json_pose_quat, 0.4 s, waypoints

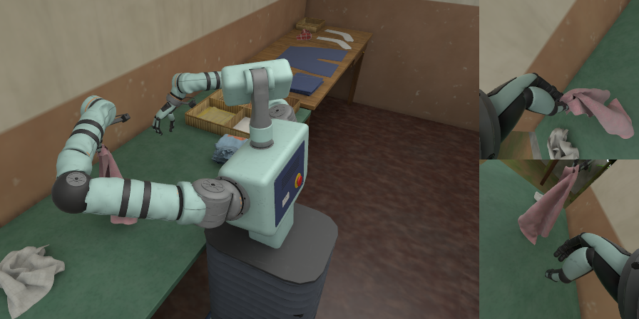R 509 -137 283, 0 0 -100, 53 85 0, 29, tips 13 19 105, 17 60 106, 3 60 105. L 536 163 370, 1 0 -100, -98 20 -1, 0, tips 12 -34 105, 18 -43 106, 4 -39 105. Base. Camera -288 751 1016, 37 -71 -60, -88 -48 2
{"right": {"position": [0.509, -0.137, 0.283], "rotation": [0.002, 0.274, 0.962, 0.000], "gripper": 0.029, "thumb": [0.013, 0.019, 0.105], "index": [0.017, 0.060, 0.106], "middle": [0.003, 0.060, 0.105]}, "left": {"position": [0.536, 0.163, 0.370], "rotation": [0.002, -0.632, 0.775, -0.003], "gripper": 0.000, "thumb": [0.012, -0.034, 0.105], "index": [0.018, -0.043, 0.106], "middle": [0.004, -0.039, 0.105]}, "base": [0.000, 0.000, 0.000]}

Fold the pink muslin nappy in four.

{"right": {"position": [0.511, -0.137, 0.281], "rotation": [0.002, 0.274, 0.962, -0.001], "index": [0.017, 0.061, 0.106], "middle": [0.004, 0.060, 0.105]}, "left": {"position": [0.538, 0.163, 0.368], "rotation": [0.002, -0.632, 0.775, -0.004], "thumb": [0.016, -0.063, 0.088], "index": [0.016, -0.022, 0.095], "middle": [0.004, -0.030, 0.099]}}
